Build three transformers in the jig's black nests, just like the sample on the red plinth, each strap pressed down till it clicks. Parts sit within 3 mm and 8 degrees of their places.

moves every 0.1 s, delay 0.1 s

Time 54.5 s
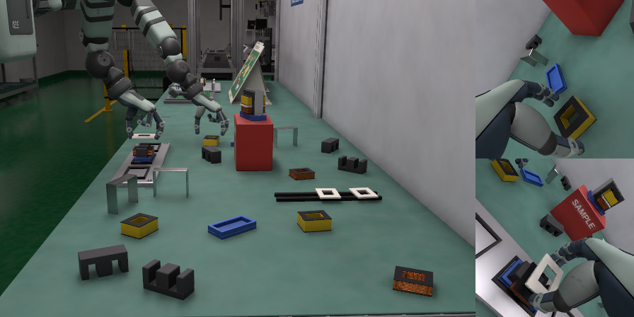C515 R441569551499600500600501505052t513507605i520572605m505572605r492536548e428467515 L479577609500600500401500510065t513500604i520423605m506423605r491466556e415475636

R499505499e503510497
Re501504499
hold
hold
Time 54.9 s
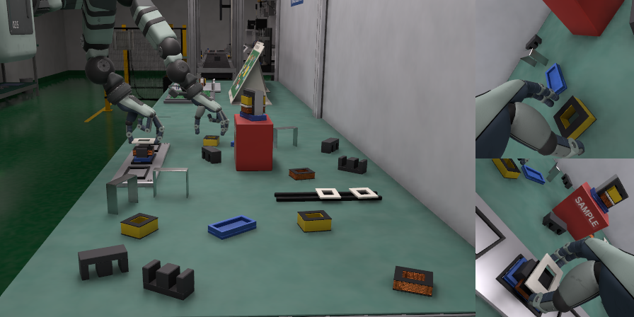C515 R440571551500600500600500504052t513507605i520572605m505572606r492536548e429472515 L479577609500600500401500510065t513500604i520423605m506423605r491466556e415474636

hold
L499499499
R499500498
R499500497
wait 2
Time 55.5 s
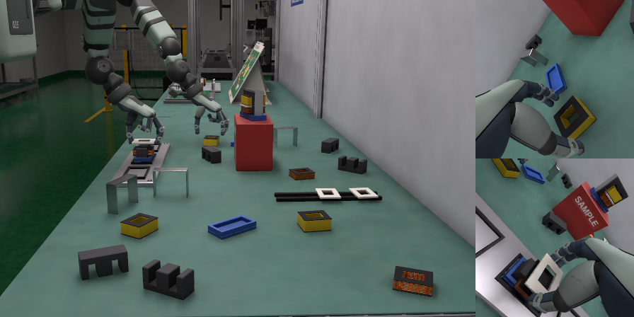C515 R441571551500600499600500505052t513507605i520572605m505572606r492536548e429471515 L479577609500600500401500510065t513500604i520423605m506423605r491466556e415474636

hold
R498500499500500501500
R498502499498499501500
R498503499497499501500t499508499m501496499
R498504500
R499504499
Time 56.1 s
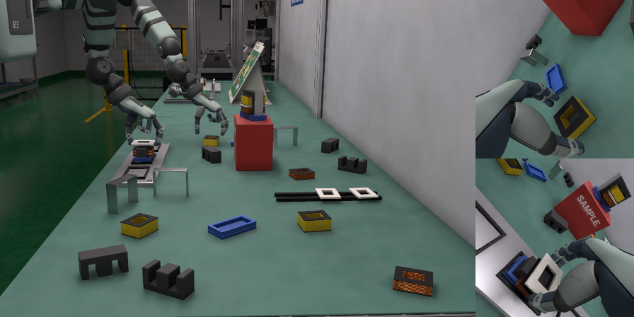C515 R440572550499600497600501505052t513507605i520572605m505572605r492536548e429472516 L479577609500600500401500510065t513500604i520423605m506423605r491466556e415475636

R499504499
R499504499
R498504499
R498503499
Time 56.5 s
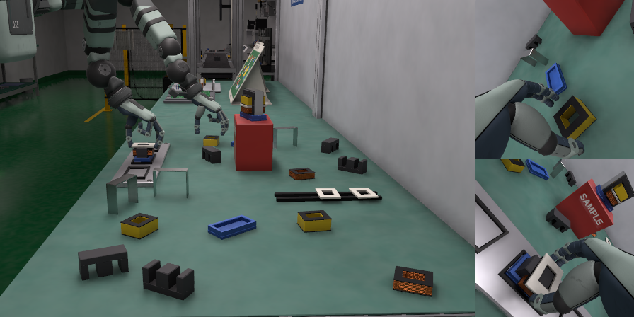C515 R440574551499600497600501505052t512507604i520572606m506572605r492536548e429473516 L479577609500600500401500510065t513500604i520423605m506423605r491466556e415474636

R499501499
hold
hold
R499500499t501504500i500498500m500498500 L501507497t500496500i500503500m499503500
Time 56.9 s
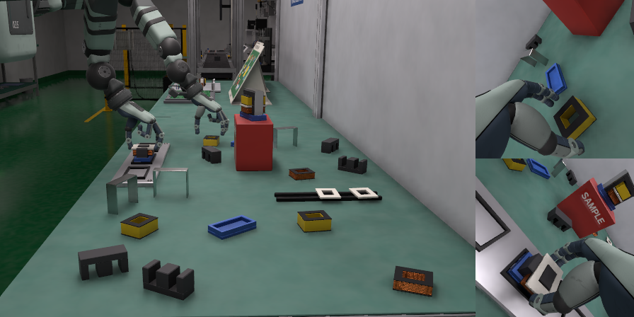C515 R440575550499600497600501505052t512507604i520572605m506572605r492536548e429474517 L479577609500600500401500510065t513500604i520423605m506423605r491466556e415474636

R499501499t501500500i500500501m500499500e503506494 L503514496500501500500t500492500i500507500m499507500
Rt500499500i500501500m500501500 L502514496t500489500i500510500m500510500
Ri500501500 L501508497t500488500i500511500m500511500
R498498499t499499500m500502500 L499503499t500488500i500511500m500511500
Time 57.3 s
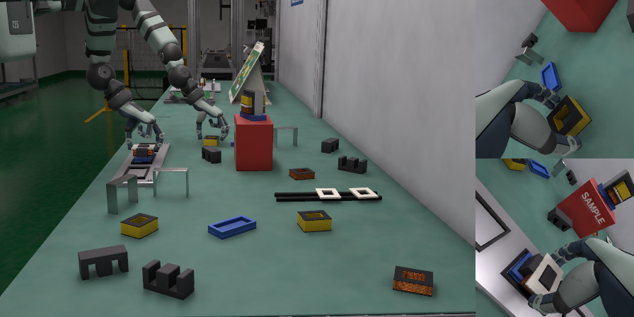C515 R440575551499600497600501505054t513506604i520572606m506572605r492536548e429476515 L480582608500600500401500511052t513493604i520429605m505429605r491466556e417478634

R498496499i500502500 Lt500498500i500501500m500501500
R498495499500500499500t500495500i500505500m500505500 Lt500492499i499502500m500502499r500500498
R499493499t500492500i500508500m500507500r500499504 Lt501483497i499507499m500506498
R500484497500501499500i500506500 L499498499t501479495i499510498m500510497r500500497
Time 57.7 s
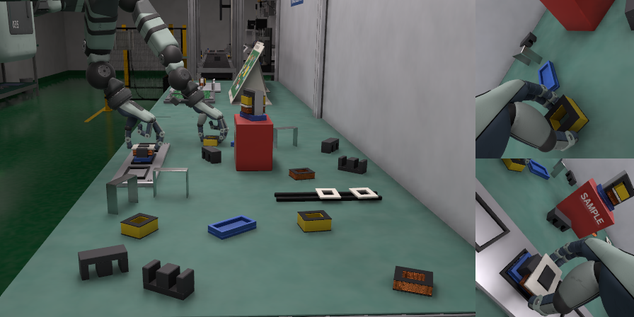C515 R440574550499600496600501505058t512504604i520575606m506575605r492536548e429475516 L480583608500600500401500511040t513487605i520434606m505434606r491466555e417479634

R504476492500503499500t500496500r500499505 L499497499t501481496i499510498
R515476479501505500500r500499504 L499493499t501478495i499514498m499513497r500500498
R527481466501508500500r500499503 L498488498500501500500r500500498
R538490456500511500500r500499502 L493483489500506500500r500500498
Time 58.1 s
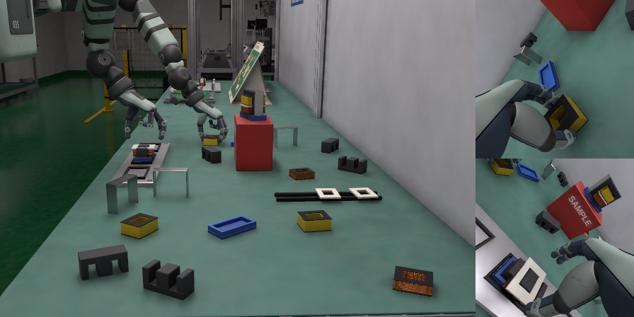C515 R443566547500600497600500502071t512497604i520581606m506581605r492534553e430468511 L480582608500600500401500511038t513485604i520435605m505435605r491466552e417478634

R543498452500512500500e509498453 L486480479501512500500
R545502450501513500500 L479481470501518500500t502477494i499512497r500499498
R543502450501514500500t501501500 L475483465500522500500
R541502449500514500500 L473485464499524500500
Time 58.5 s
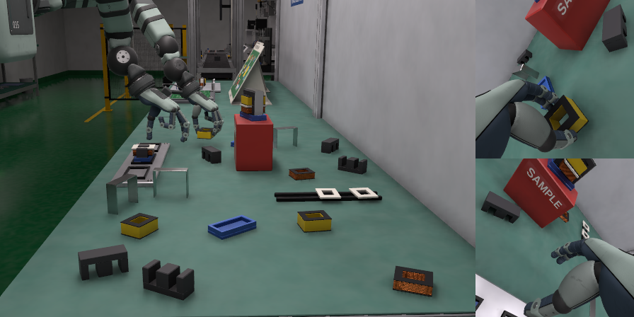C515 R461564528499600498599500485071t512497604i520581606m506581605r492533555e434466493 L475575601500600500404500527037t513486604i520436606m505436605r491466550e415472635

R539502448500515499500 L473486465500525500500r500499498
R536502446500515499500 L475488467500525500500
R533502444501515499500 L477489468500524500500e502494495
R529503443501515499500 L478489469500524500500
